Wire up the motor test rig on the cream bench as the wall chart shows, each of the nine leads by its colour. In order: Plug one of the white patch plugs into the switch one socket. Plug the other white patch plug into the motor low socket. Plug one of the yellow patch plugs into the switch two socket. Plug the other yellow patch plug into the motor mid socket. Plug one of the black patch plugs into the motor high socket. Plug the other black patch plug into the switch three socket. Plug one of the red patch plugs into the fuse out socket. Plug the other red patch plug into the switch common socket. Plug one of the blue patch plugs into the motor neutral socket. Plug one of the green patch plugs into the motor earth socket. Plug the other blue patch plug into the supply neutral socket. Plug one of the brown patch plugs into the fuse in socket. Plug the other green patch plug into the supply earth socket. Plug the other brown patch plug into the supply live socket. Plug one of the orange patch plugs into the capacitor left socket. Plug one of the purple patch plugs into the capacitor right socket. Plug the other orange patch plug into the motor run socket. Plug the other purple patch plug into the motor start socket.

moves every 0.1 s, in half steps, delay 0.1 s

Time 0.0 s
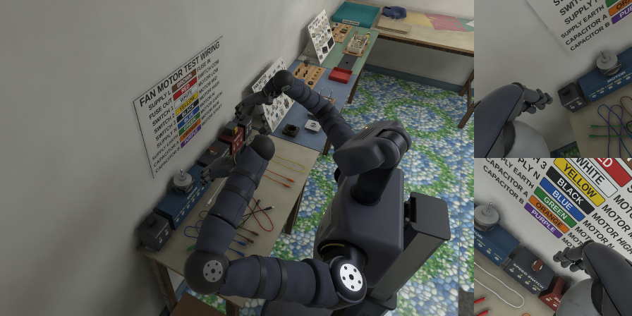C545 R518689496500600500407500537096t515488623i521606624m504606625r487607622l472604602e595692517 L495680405500600500593500464096t515512623i521394624m504394625r487393622l472396602e488654324

hold
E503490
E509464
E517432
E523407
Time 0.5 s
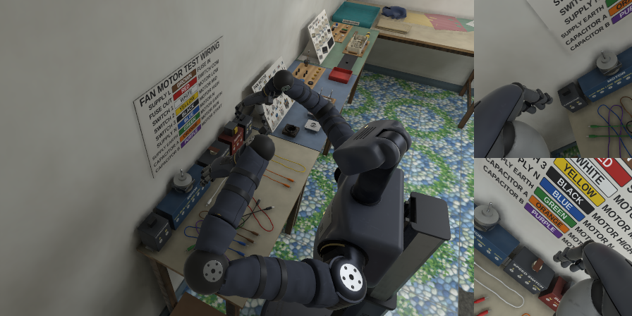C545 R518689496500600500407500537096t515488623i521606624m504606625r487607622l472604602e595692517 L495680405500600500593500464096t515512623i521394624m504394625r487393622l472396602e488654324

E525399
E521413
E513444
hold
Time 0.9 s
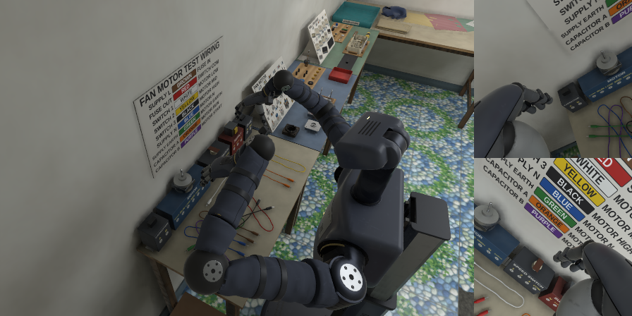C545 R518689496500600500407500537096t515488623i521606624m504606625r487607622l472604602e595692517 L495680405500600500593500464096t515512623i521394624m504394625r487393622l472396602e488654324

hold
hold
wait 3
E500502
E497519
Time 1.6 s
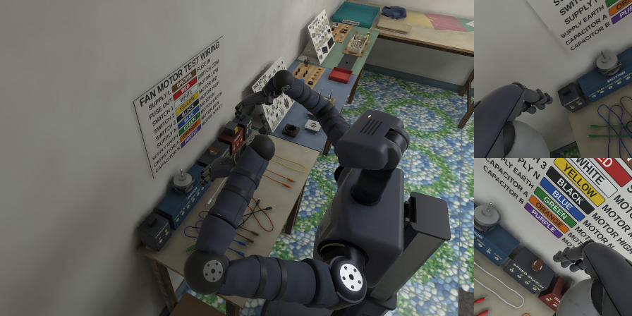C545 R518689496500600500407500537096t515488623i521606624m504606625r487607622l472604602e595692517 L495680405500600500593500464096t515512623i521394624m504394625r487393622l472396602e488654324

E491548
E485577
E483590
E485581
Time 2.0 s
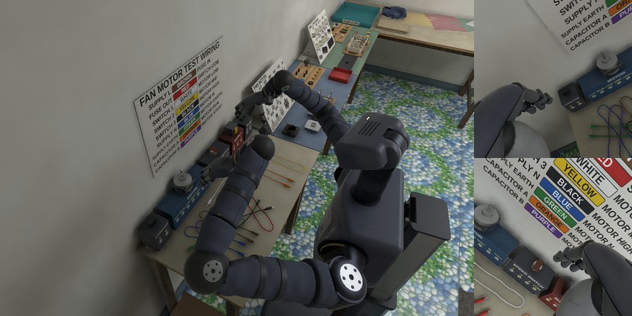C545 R518689496500600500407500537096t515488623i521606624m504606625r487607622l472604602e595692517 L495680405500600500593500464096t515512623i521394624m504394625r487393622l472396602e488654324

E490554
hold
hold
hold
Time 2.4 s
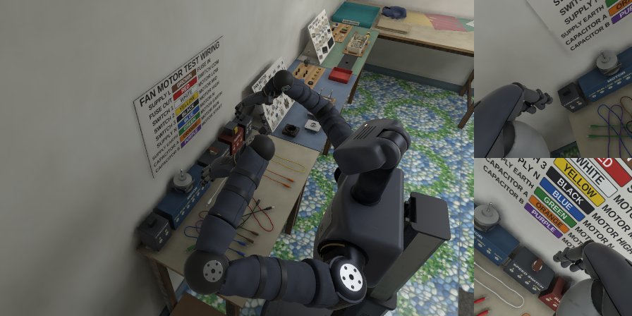C545 R518689496500600500407500537096t515488623i521606624m504606625r487607622l472604602e595692517 L495680405500600500593500464096t515512623i521394624m504394625r487393622l472396602e488654324

hold
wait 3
Ri499500500m500493500r500499500
Ri497500500m500467494r500480501l501492504
Ri495500500m501445473r501448487l503463506
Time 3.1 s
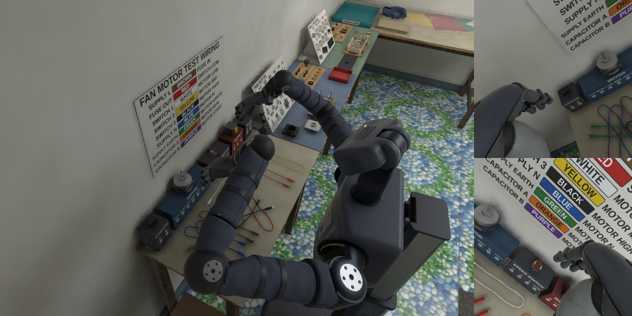C545 R518689496500600500407500537096t515488623i521606624m504602625r487605622l472604602e595692517 L495680405500600500593500464096t515512623i521394624m504394625r487393622l472396602e488654324

Ri495500500m502449457r502437457l507439486
Rm502472461r502458447l506447460
Rm501492478r502486461l505473456
Rm500497492r501499487l501496474
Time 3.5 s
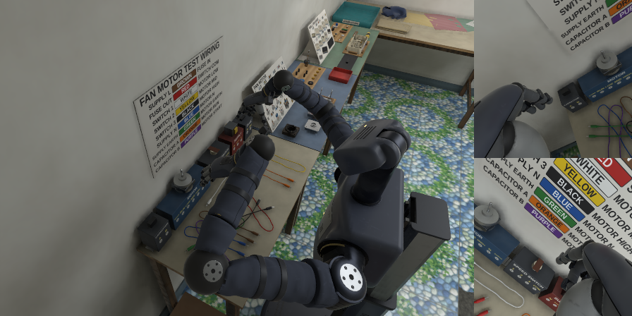C545 R518689496500600500407500537072t515488623i515605624m506544582r489540576l479539579e595692517 L495680405500600500593500464096t515512623i521394624m504394625r487393622l472396602e488654324

Rm500500494r500500498l500500491
Rr500500498
Rr500501497l500500498
Rr500500498l500500498
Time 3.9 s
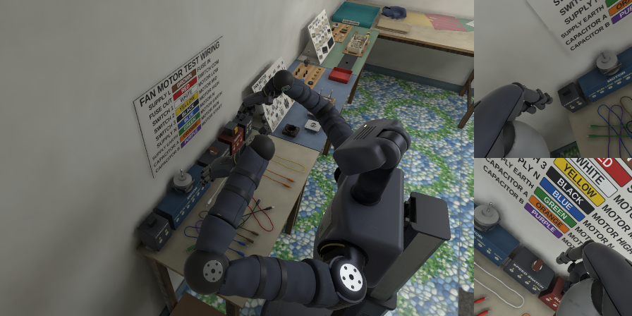C545 R518689496500600500407500537072t515488623i515605624m506544574r490540568l479538563e595692517 L495680405500600500593500464096t515512623i521394624m504394625r487393622l472396602e488654324

Rr500500498
Rr500500499l500500498
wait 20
R490518496499500501500t500502500i500496501
R479538490494500503500t500510501i500485501
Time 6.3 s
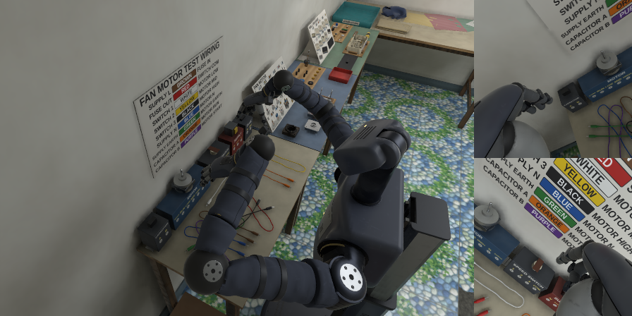C545 R518689496500600500407500537072t515488623i515605624m506544574r490540566l478539560e595692517 L495680405500600500593500464096t515512623i521394624m504394625r487393622l472396602e488654324

R473554487491502503500t500513501i500483497 L500500500
R469560485491502503500t500513499i500486493
R465566481493502504500t500512493i501487483
R461570477491502505500t500513485i501489486
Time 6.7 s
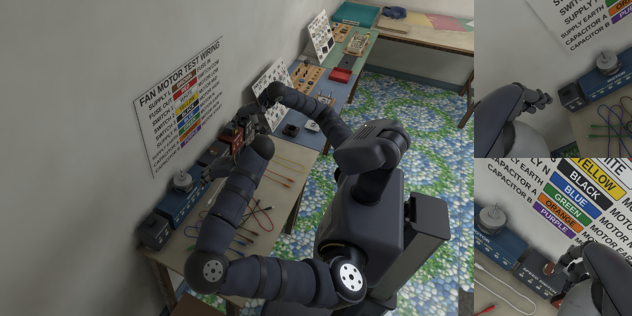C545 R511701493498600494407500538047t515503623i515585620m506544574r490540566l478539560e596696516 L495680405500600500593500464096t515512623i521394624m504394625r487393622l472396602e488654324

R461574477489502505500t500511485i501490491
R461576477489502505500t501511489i501490498
R458580477489502505500t502512495i501495500
R457584478489502505500i500495500
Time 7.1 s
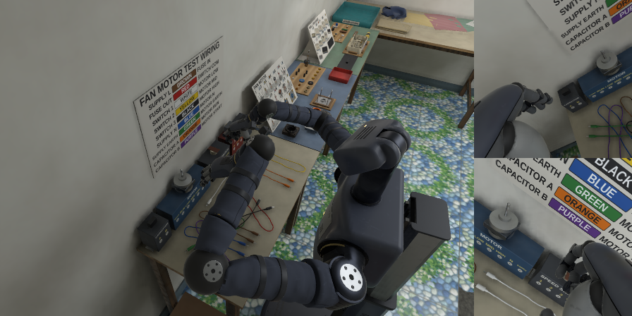C545 R502718487494599486408500539024t516518607i517571608m506544574r490540566l478539560e595704515 L495679405500600500593500464096t515512623i521394624m504394625r487393622l472396602e488654324

R457586475489502505500t500503499i500497500
R457586475490502507500
R459586475490502507500
R459586475489502505500t500503500i500499500e488552476
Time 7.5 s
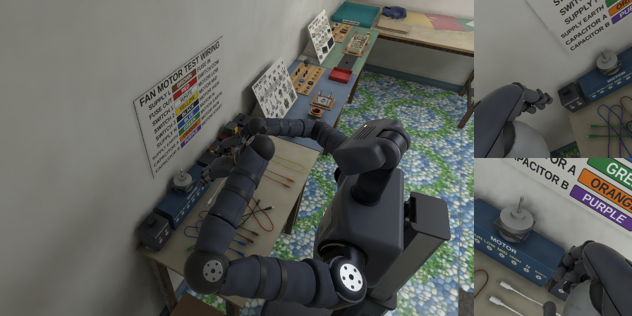C545 R492737481490597478408500540017t517523606i517567608m506544574r490540566l478539560e592713511 L495680405500600500593500464096t515512623i521394624m504394625r487393622l472396602e488654324

R459584475489502505500
R458580474489502505500t500501500
R458576477490502507500t501501500i501496499r500500499l501501499
R461574479491504505500t501501500i500499500r499500500
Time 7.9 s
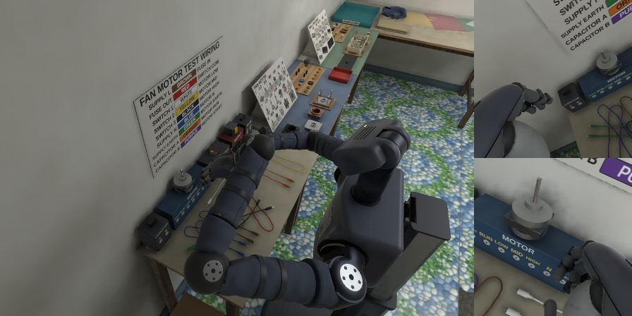C545 R483755475487594469409501541014t517526606i517567608m506544574r490540566l478539560e588724506 L495680405500600500593500464096t515512623i521394624m504394625r487393622l472396602e488654324

R468568481491504505500t500502500i500498499r500500499
R472560482493502504500t500501500i500501500r500500501
R475550485493502504500i500501500l500500501
R479540487
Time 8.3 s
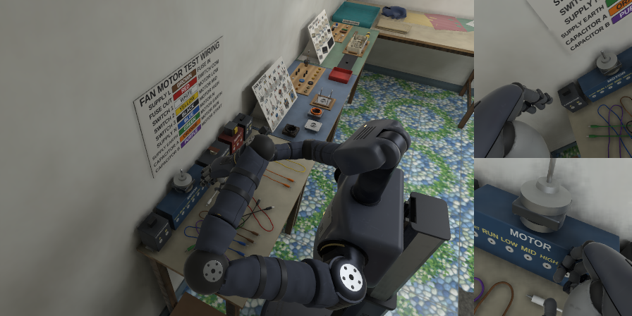C545 R476769471483592464410500543012t517527606i518566607m506544574r490540566l479540559e585731500 L495679405500600500593500464096t515512623i521394624m504394625r487393622l472396602e488654324

R487524493497500503500
hold
Ri499503500
hold
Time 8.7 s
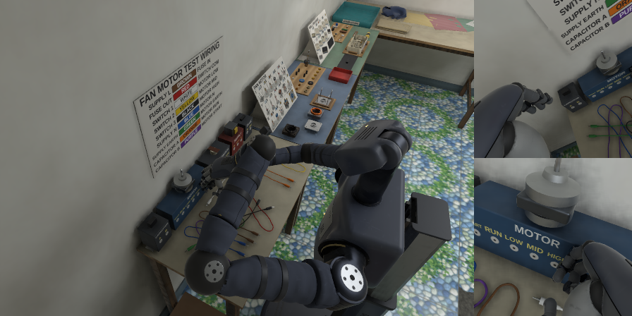C545 R474774469481591462410499543012t517527606i518565607m506544574r490540566l479539560e584734497 L495679405500600500593500463096t515512623i521394624m504394625r487393622l472396602e488654324

R497502503
R504510499i499503501
R511520495i499503501
R517524492
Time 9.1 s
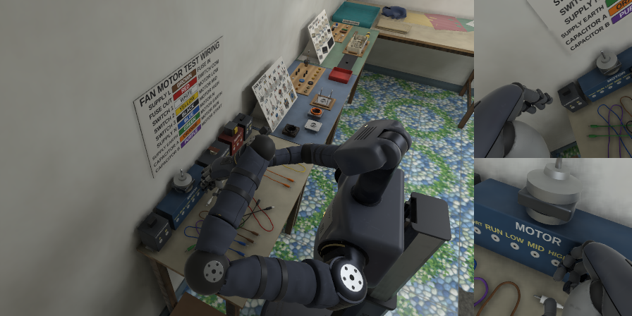C545 R475775469481591462410499543013t517527606i517567608m506544574r490540566l479539560e584735497 L495679405500600500593500464096t515512623i521394624m504394625r487393622l472396602e488654324

R520522489i500499500
R521520488499500499500
R520520489
R511514495
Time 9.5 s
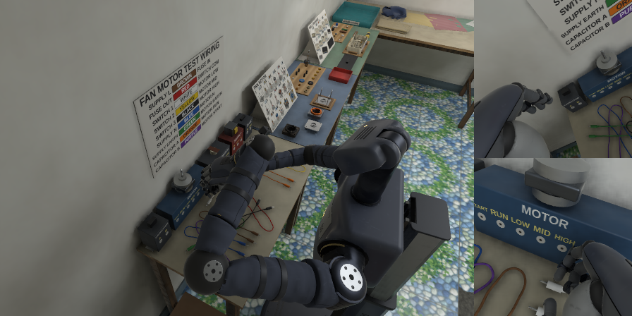C545 R479780466482590461410501543013t517527606i517567608m506544574r490540566l479539560e587736496 L495679405500600500593500464096t515512623i521394624m504394625r487393622l472396602e488654324

hold
hold
hold
R506512500e507508493
R510524499
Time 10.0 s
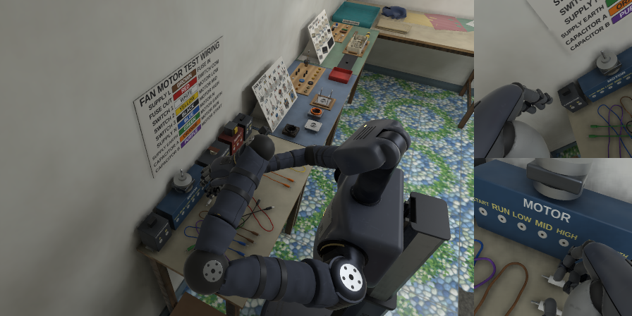C545 R480781466482590461410501543013t517527606i517567608m506544574r490540566l479539560e589737496 L495680405500600500593500464096t515512623i521394624m504394625r487393622l472396602e488654324

R510528499501500499500
R508528500
R508528500501500501500
R508524500
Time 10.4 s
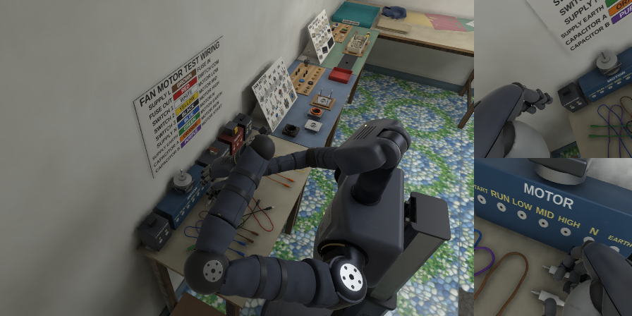C545 R482787466483591462410501543013t517527606i517567608m506544574r490540566l479539560e591739495 L495680405500600500593500464096t515512623i521394624m504394625r487393622l472396602e488653324

R504514499
hold
hold
R500500500
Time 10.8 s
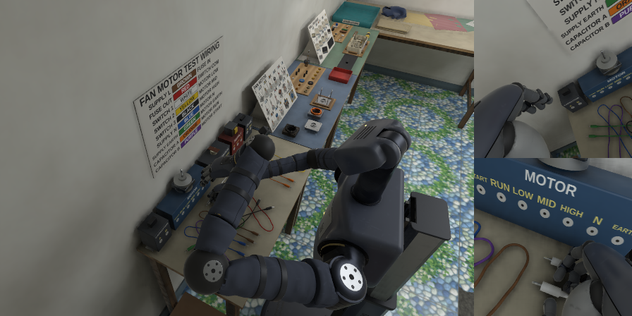C545 R483791466482591462410500543013t517527606i517567608m506544574r490540566l479539560e592740494 L495680405500600500593500464096t515512623i521394624m504394625r487393622l472396602e488653324

hold
R500502500
hold
R500504500
R500504500
R500504500
